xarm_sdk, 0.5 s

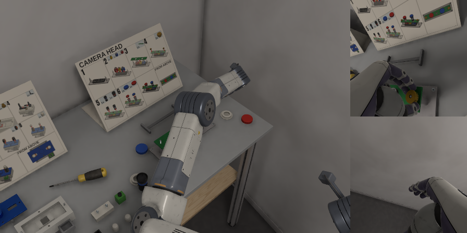R 519 42 274, 0 0 -100, 100 0 0, 96, tips 15 -12 123, 21 106 124, 4 106 125, -13 107 122, -28 104 102. L 409 740 78, 0 0 -100, 86 -51 0, 21, tips 15 -27 125, 24 -62 126, 7 -63 126, -10 -41 66, -22 -39 59. Base. Camera -17 -206 1097, 21 67 -72, 95 -30 0
right.set_servo_cartesian([519.4, 41.9, 274.2, -180.0, 0.0, 90.0])
right.set_gripper_position(850)
right.move_thumb(15.0, -11.9, 123.1)
right.move_index(21.1, 105.6, 124.2)
right.move_middle(4.0, 106.2, 125.3)
right.move_ring(-12.5, 106.7, 121.6)
right.move_little(-28.1, 104.4, 102.2)
left.set_servo_cartesian([408.7, 739.6, 78.4, -179.9, 0.0, 59.5])
left.set_gripper_position(182)
left.move_thumb(14.8, -26.8, 124.7)
left.move_index(24.4, -62.0, 126.1)
left.move_middle(6.8, -62.7, 126.0)
left.move_ring(-9.9, -40.5, 66.0)
left.move_little(-21.7, -39.0, 59.3)
base.move(0.0, 0.0, 0.0)

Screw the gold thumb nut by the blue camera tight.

right.set_servo_cartesian([519.2, 42.1, 274.3, -180.0, 0.0, 90.0])
left.set_servo_cartesian([408.9, 740.2, 79.1, -180.1, 0.0, 25.7])
left.set_gripper_position(31)
left.move_thumb(15.8, -41.2, 121.5)
left.move_index(23.0, -57.3, 123.6)
left.move_middle(5.9, -58.7, 123.6)
left.move_ring(-9.9, -40.5, 61.6)
left.move_little(-20.5, -40.0, 55.9)
base.move(-0.1, -0.1, 0.0)
